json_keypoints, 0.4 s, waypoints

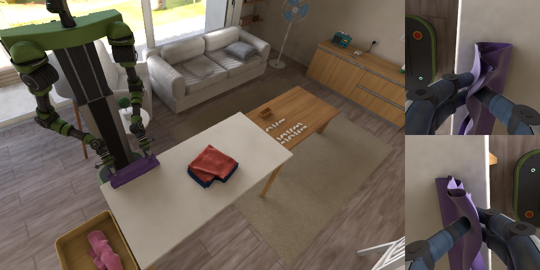R 344 -129 841, 25 0 -97, -97 0 -25, 0, tips 0 -10 146, 12 5 148, -12 5 148. L 355 130 845, 19 0 -98, 98 0 19, 0, tips 0 7 146, 12 -7 148, -12 -7 148. Base. Camera 1282 -197 2140, -49 45 -75, 62 78 5
{"right": {"points": [313.1, -129.5, 957.3, 353.3, -129.4, 843.8, 333.9, -129.4, 838.7], "thumb": [0.0, -10.2, 146.5], "index": [11.5, 5.3, 148.1], "middle": [-11.5, 5.4, 148.0]}, "left": {"points": [331.5, 130.0, 962.4, 364.4, 129.6, 846.5, 344.8, 129.6, 842.7], "thumb": [0.0, 7.1, 146.4], "index": [11.5, -6.7, 147.5], "middle": [-11.5, -7.4, 147.6]}, "base": [0.0, 0.0, 0.000]}

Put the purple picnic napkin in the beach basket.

{"right": {"points": [325.6, -129.8, 970.9, 360.5, -129.5, 855.7, 340.7, -129.5, 851.4], "thumb": [0.0, 8.2, 137.7], "index": [11.5, -10.2, 140.9], "middle": [-11.5, -10.0, 141.0]}, "left": {"points": [340.3, 129.9, 975.2, 370.9, 129.9, 858.7, 351.2, 130.0, 855.2], "thumb": [0.0, -11.3, 137.5], "index": [11.5, 7.7, 140.9], "middle": [-11.5, 7.5, 140.7]}}
